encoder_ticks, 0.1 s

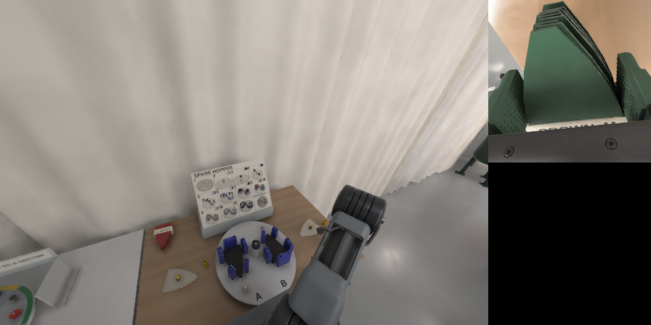R joints 65 52 90 0 38 -146, 276 -458 891, 0 -1 -100, 99 -15 1, 80. Torso joints 594. Base. Camera 22 131 1644, 78 -33 -54, -39 -92 0
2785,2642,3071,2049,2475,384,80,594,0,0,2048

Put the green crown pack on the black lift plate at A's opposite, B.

2756,2589,3127,2043,2476,514,69,594,0,0,2048
